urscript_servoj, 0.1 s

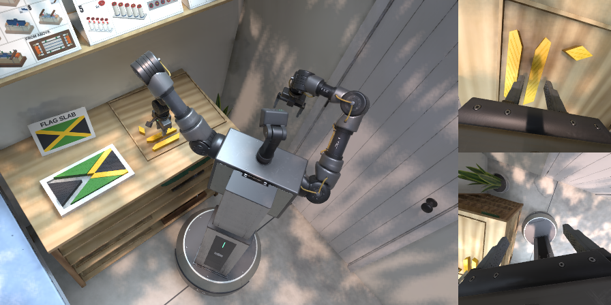R joints 139 3 -113 98 -62 45 -173, 456 -26 274, 0 0 -100, 0 -100 0, 110. L joints -4 136 -53 143 -21 -2 87, 189 517 66, 0 0 -100, 53 85 0, 41. Torso joints 679. Base. Camera -751 62 1574, 54 5 -84, 35 -92 17
servoj([2.4252, 0.0443, -1.9724, 1.7187, -1.0747, 0.7924, -3.0111]) # right
rq_move(0) # right
servoj([-0.0697, 2.3824, -0.9231, 2.4971, -0.3696, -0.0402, 1.5154]) # left
rq_move(161) # left
set_torso([0.679])
set_base([0.000, 0.000, 0.0000])

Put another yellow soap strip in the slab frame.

servoj([2.4248, 0.0435, -1.9729, 1.7173, -1.0747, 0.7928, -3.0117]) # right
servoj([-0.0859, 2.3517, -0.9180, 2.4877, -0.3724, -0.0638, 1.5127]) # left
set_base([0.000, 0.000, 0.0003])
